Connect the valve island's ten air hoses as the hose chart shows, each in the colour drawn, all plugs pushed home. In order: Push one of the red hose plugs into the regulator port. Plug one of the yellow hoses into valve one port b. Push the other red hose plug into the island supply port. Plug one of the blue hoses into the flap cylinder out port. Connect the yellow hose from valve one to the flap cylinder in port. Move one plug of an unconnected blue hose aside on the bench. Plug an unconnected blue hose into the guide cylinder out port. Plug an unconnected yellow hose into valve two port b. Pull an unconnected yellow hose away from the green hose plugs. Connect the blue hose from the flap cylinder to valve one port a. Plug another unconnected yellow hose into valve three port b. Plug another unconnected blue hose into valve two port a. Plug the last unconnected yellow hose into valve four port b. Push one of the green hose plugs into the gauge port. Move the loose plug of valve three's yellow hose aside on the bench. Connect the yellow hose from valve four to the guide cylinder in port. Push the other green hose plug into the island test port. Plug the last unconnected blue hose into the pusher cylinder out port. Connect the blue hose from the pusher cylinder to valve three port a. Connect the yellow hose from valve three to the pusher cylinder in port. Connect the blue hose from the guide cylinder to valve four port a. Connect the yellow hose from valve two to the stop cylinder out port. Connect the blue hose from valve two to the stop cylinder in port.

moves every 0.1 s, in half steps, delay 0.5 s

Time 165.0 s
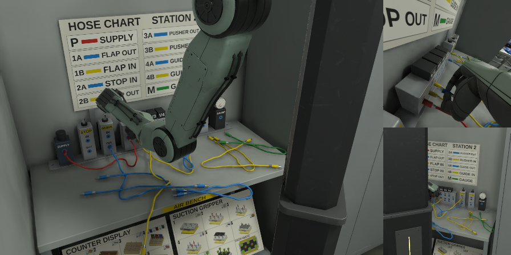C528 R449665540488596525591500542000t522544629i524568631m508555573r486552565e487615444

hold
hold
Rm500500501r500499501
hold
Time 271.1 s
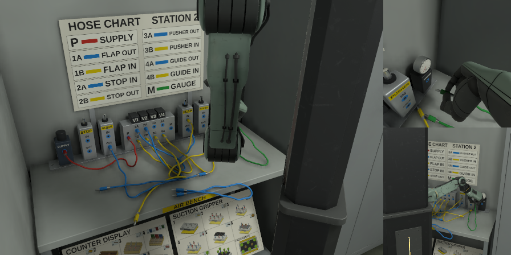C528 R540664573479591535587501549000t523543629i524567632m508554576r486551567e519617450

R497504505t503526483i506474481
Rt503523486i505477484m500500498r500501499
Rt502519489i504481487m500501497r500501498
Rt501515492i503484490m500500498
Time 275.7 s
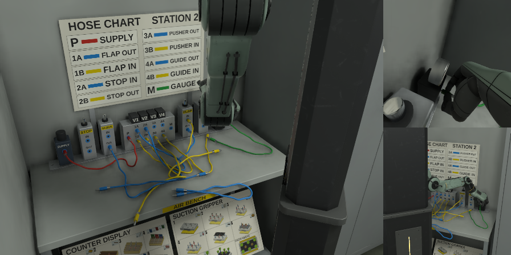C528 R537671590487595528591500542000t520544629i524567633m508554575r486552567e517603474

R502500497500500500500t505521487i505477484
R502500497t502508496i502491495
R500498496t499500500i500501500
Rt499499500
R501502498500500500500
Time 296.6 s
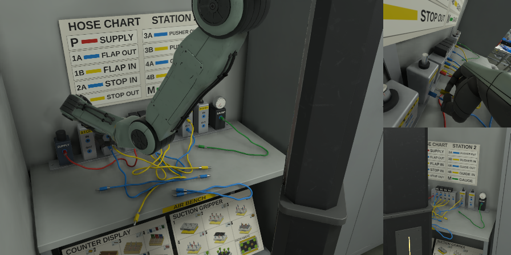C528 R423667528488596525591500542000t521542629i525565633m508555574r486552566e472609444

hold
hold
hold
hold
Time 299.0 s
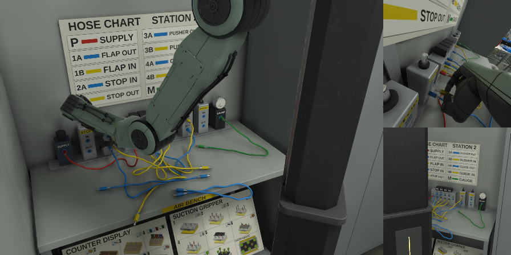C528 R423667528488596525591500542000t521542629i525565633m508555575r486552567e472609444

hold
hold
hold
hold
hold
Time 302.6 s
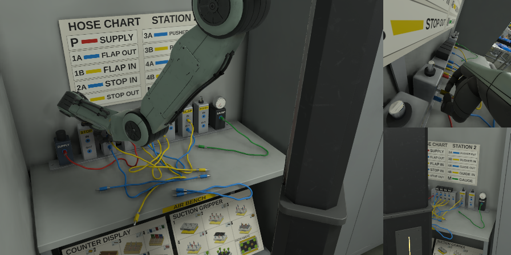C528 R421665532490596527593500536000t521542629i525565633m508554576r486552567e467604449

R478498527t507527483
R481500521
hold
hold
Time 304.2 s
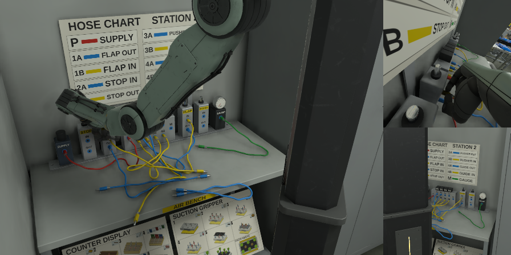C528 R419664535490596528594500535000t518541628i524568633m508554576r486551568e465601451

R501492498i500498500m500501505r500499505
R505484496t501501500i500499500m500501504r500500504
R515474490500496500500
R531468486500490500500
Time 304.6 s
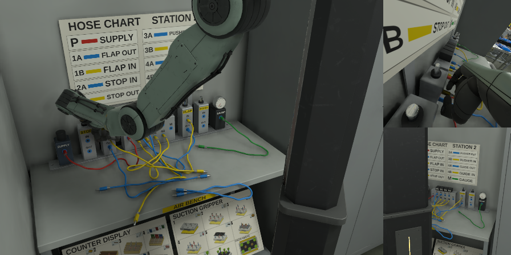C528 R419665535490596527593499536009t520536628i523576631m508552582r486550573e465602451

R554476487502484501500
R568486490502480501500
R580492497503478499500
R597496512503472499500
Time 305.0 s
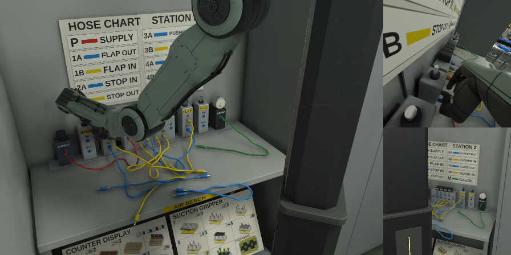C528 R420662534490596527593500536007t522538629i524575631m508552589r486548579e467604449

R612500522502470501500
R618500528503468502500
R617500530503468502500
R615500529503470502500
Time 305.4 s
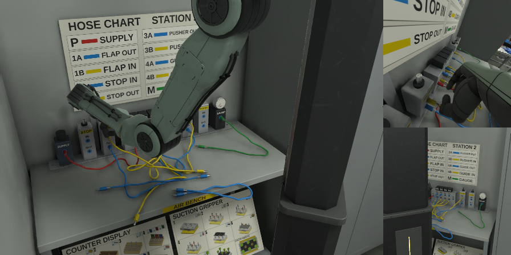C528 R432657532486595526588500548007t522538629i524575631m508552590r486548580e482614441

R610500529503472502500
R604500527503472502500
R601500528503474502500
R600500530503474502500
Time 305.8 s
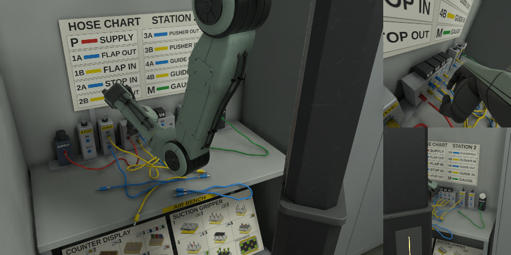C528 R456657536479595523574500567007t522537629i524575631m508552590r486548580e501622431

R600500527502474501500
R601504528502474501500
R601510528503472502500
R590524524502476501500
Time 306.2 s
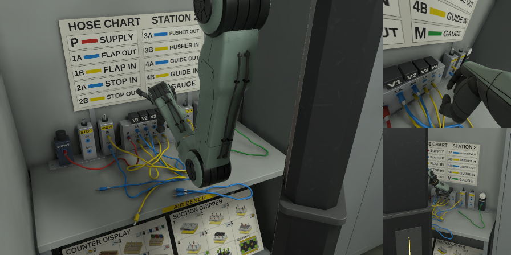C528 R480657543472594519557500582007t522538629i524575631m508552590r486548580e511624425

R572542518502480501500
R550558513502484501500
R535568506500488500500
R523558504500492500500
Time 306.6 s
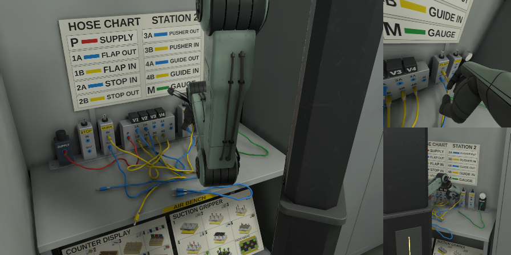C528 R502657549467593513538500592007t522538629i524575631m508552590r486548580e516623428

R517540503501494498500
R509522500
R503508499
R500502500
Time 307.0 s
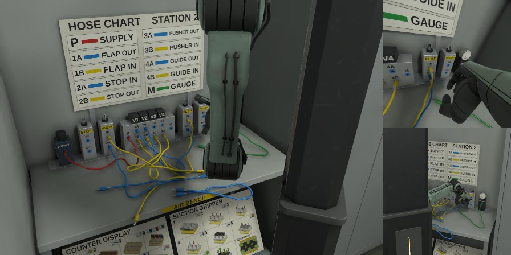C528 R516668552463593509524500597007t522538629i524575631m508552590r486548580e520622433

hold
hold
R495506501501500503500
R485516503501502503500
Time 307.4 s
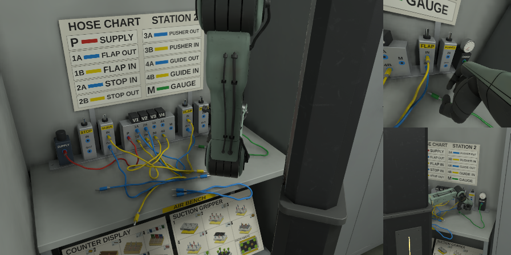C528 R519675553464593507520500598007t522538629i524575631m508552590r486548580e521622434

R476526505500504504500
R471536506501504505500
R474536506501502505500
R485530503
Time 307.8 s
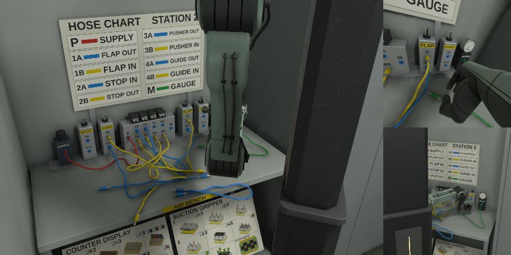C528 R519676553464593508520500598007t522538629i524575631m508552590r486548580e521622434

R495522501502502501500
R497516501
R498508499
hold
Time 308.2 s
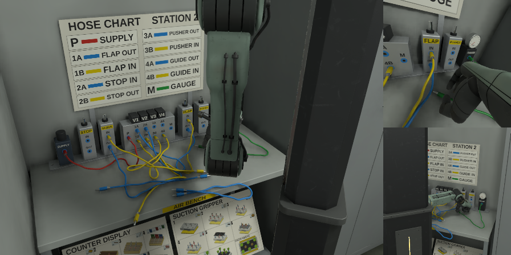C528 R513683554460591509522501598007t522538629i524575631m508552590r486548580e520622435

R500502500
Rt500501500i500498500
Rt500504500i501495500
Ri501495500
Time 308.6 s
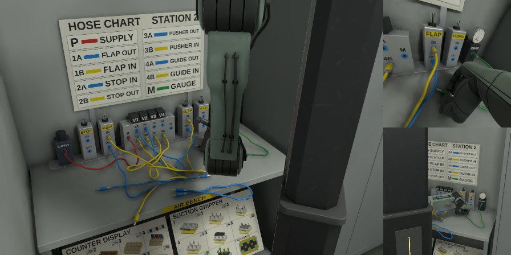C528 R512687555460591510523500597007t522538629i524575631m508552590r486548580e520622435

Rt500504500i501495500
Rt500503500i500495500
Rt501504498i501494497m500500499r500500499
Rt502514492i503486491m500500497r500500497
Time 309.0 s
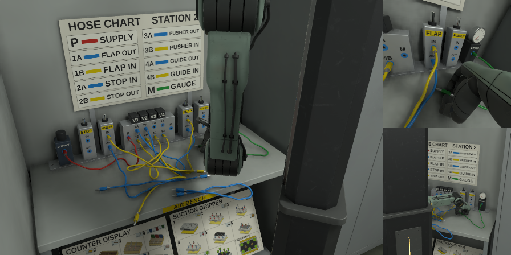C528 R512687555460591510523500597005t522539629i524573631m508552590r486548580e520622435

Rt503523485i505478484m500499496r500500496
Rt503524484i504477483m500500496r500500496
Rt503524486i503477485m500500496r500500496
Rt503520489i503480488m500500496r500500497
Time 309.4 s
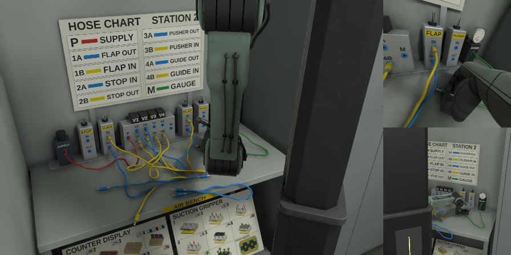C528 R512687555460591510523500597000t522541629i524568631m508552589r486548580e520622435

Rt503515492i503484491m500500496r500501497
Rt502511494i502488493m500500496r500501497
Rm500500496r500501497
R506500497m500500496r500501497
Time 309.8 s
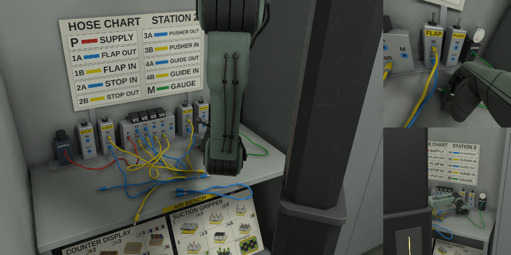C528 R512687555460591510523500597000t522543628i525567630m508552584r486548575e520622435

R514498496
R522490494m500501498r500501498
R525476493
R522454494m500502499r500502498
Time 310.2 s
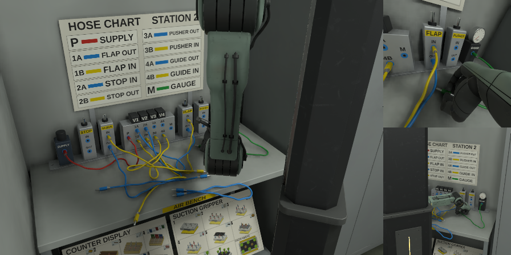C528 R512687555460591510523500597000t522543628i525567630m508552579r486549571e520622435

R516430496
R514408492t502513493i502487492
R506400490498504499500t503516492i503484491
R487414490498514499500t503519490i504482489
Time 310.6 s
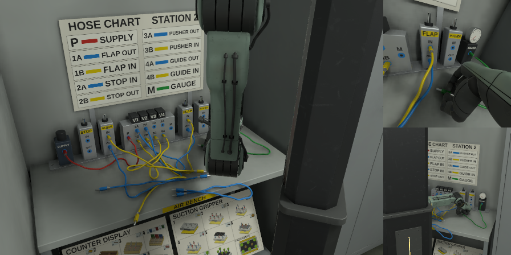C528 R516685553460591510523500597000t522543628i525567630m508553576r486551568e520622434

R466438492497524498500t503521488i504480487
R452468496496532495500t504523486i505478485
R446488497497538494500t504526484i505476483
R446496497497542494500
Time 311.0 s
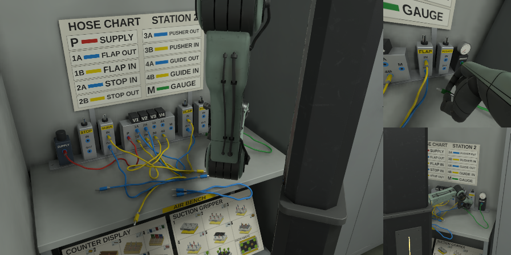C528 R519666552460591511525500597000t522543628i525567630m508554575r486552567e520623432

R450498499496544495500
R452498500496546495500i505476482
R450502499494546494500
R444512500492548493500
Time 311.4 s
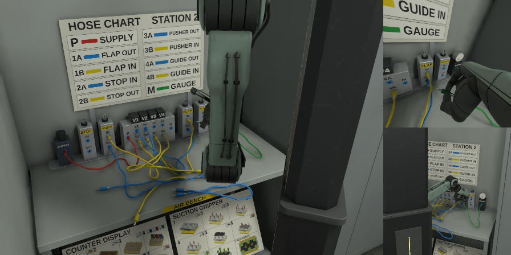C528 R511657551466593517547500588000t522543628i525567631m508554575r486552567e516623428

R442524501494546494500
R443542502495536497500
R450552506494524499500
R462548515496514500500
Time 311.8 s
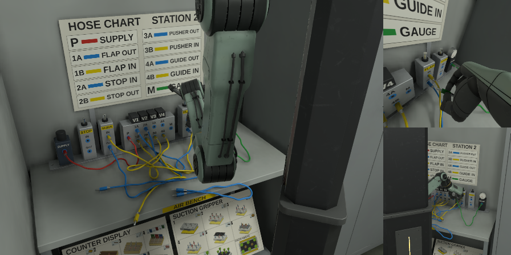C528 R500657551478594524575500567000t522543628i525567631m508554575r486552567e511623431

R472538521498506499500
R482522520
R489510515499500502500
R496504507t504524485i505476483
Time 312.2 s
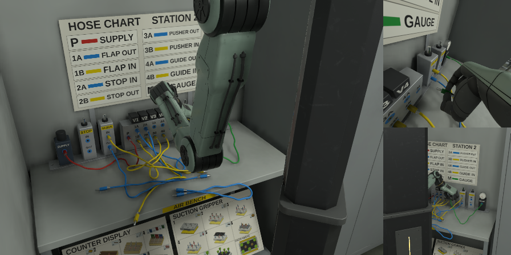C528 R489666551488596526590500543000t522543628i525567631m508554575r486552567e503620441

Rt503521488i504479486m500500499
R502498501t503517490i504483489m500501498r500501498
Rt502513493i502487492
Rt502511494i502488493r500500499
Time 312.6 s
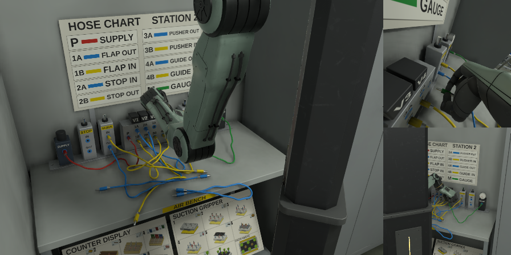C528 R484672556489596525591500541000t522543628i525567631m508554575r486552567e500617446

Rm500499501r500500501
R498500503
R494498510504502500500
R492498514507502500500
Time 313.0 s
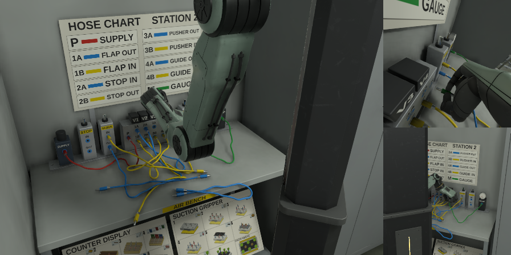C528 R484672556488596525591501541000t522543628i525567631m508555574r486553566e500617447

R492500514504502500500
R493500512
R495498513
R494498515
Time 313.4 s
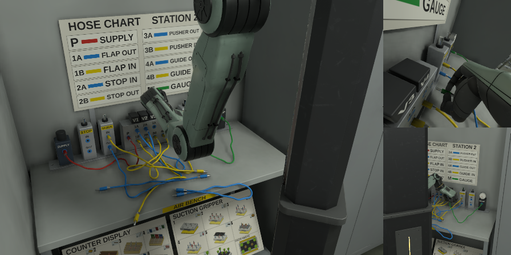C528 R484671557488596526592500540000t522543628i525567631m508554574r486553566e499617448

R492500514
R489500515t503514493i503486492m500500501r500499501
R487498515t504517491i504483489
R486498517t503520489i504481487
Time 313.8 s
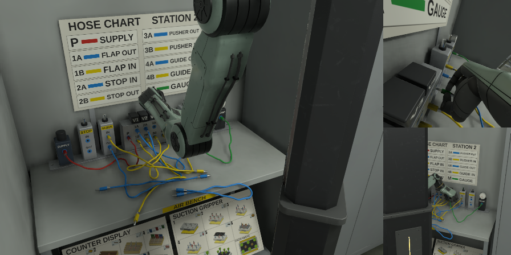C528 R482671560488595528592500539000t522543628i525567631m508554574r486553567e498615450

R485496519t504522487i505479485
R481496521t505524486i505476483
R477498524t506525484i506475482
R479496525t506525485
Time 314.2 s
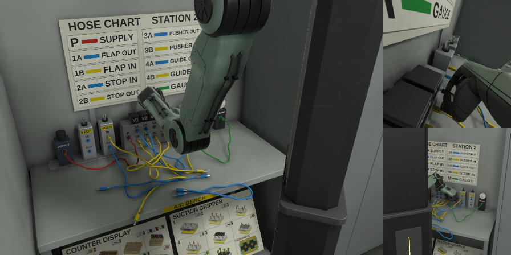C528 R481671563489595528592499539000t522543628i525567631m508554575r486552567e497614453

R481496517
hold
hold
R493498505500500500500
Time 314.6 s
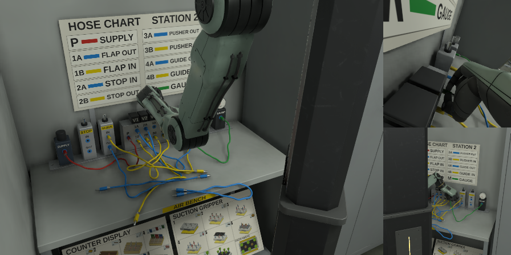C528 R480671564489595528592499538000t520544627i525567631m508554575r486552567e495612455

R501500498t505519489i504480487
R502500497t501507496i501493496
R499498497499500497500t499500500i499500500
Rt499499500i499501500
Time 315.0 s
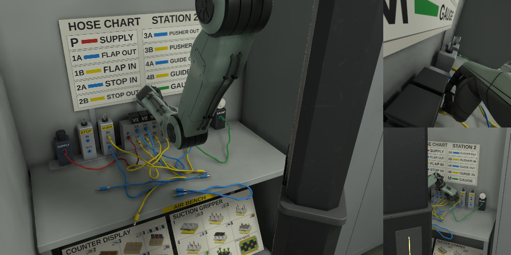C528 R480671565489595528592500538000t519544628i524568631m508554575r486552567e495612456

hold
R499502497t500499499i500500499
Rt500497499i500502499
Rt500495499i500504499
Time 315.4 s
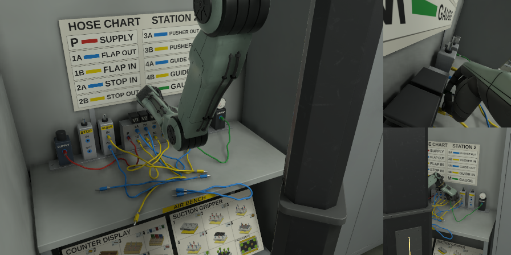C528 R480671564489595529593499538000t519544628i524569631m508554575r486552567e495613455

Rt500496500
Rt501499501m500499502r500499502
R500498500t502501501m500499507r500498506
R501492498t502501501r500497508
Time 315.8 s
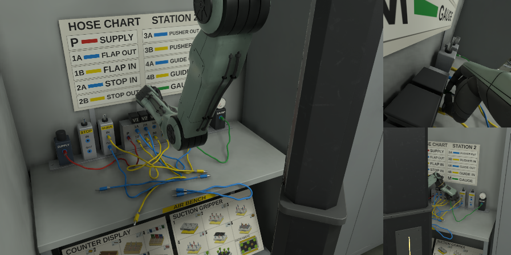C528 R480671564490595528593499538001t519542628i524570631m508554575r486552567e495613455

R501482494t502501501m500500507r500498508
R506466485500494500500m499500507r500499506
R510452474500486500500t501500500m499499506
R519454455500480500500r500500502
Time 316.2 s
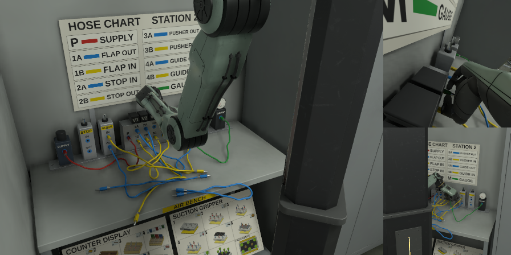C528 R480671564490595528593499538006t520539628i524574631m508553578r486550570e496613454

R521462443500474500500m500500502
R526472434500468500500
R529482422499462502500
R533492410499460502500
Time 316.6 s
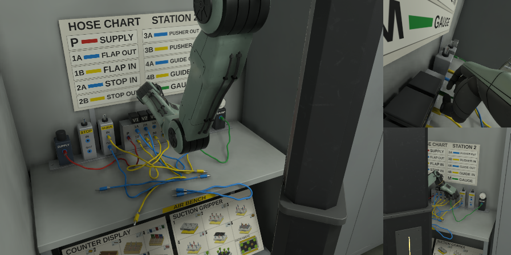C528 R481664561488595528591499543005t522539629i524574631m508553588r486548579e498615450

R536498405500458500500
R536500401500456500500
R536500396500456500500
R536502396499454502500
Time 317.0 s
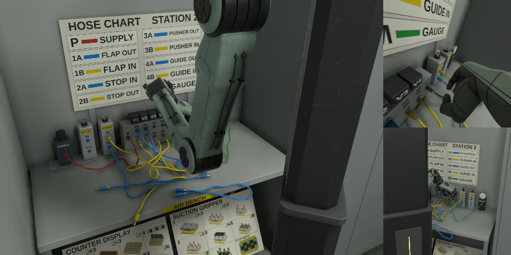C528 R486657546482595524578499563005t522539628i524574631m508553589r486548580e507622432

R533502402499456502500
R532502408500460500500
R531502414500462500500
R529504422499464502500
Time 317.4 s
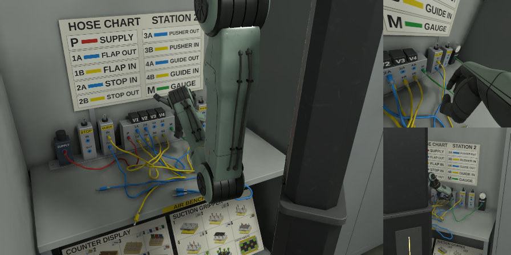C528 R494657524475595517553499585005t522539628i524574631m508553589r486548580e517625406

R527506425497466501500
R525514429498468499500
R523530432498468499500
R519548442497470501500
